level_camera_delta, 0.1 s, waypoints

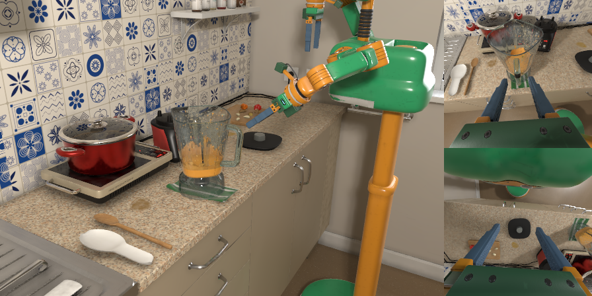R 334 229 1586, 0 100 0, -51 0 -86, 80. L 98 373 1137, -65 64 41, 53 -1 85, 46. Camera 640, 0 37 93, 100 -1 0

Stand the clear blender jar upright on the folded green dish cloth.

R500500500500500500500 L501497498501501502500
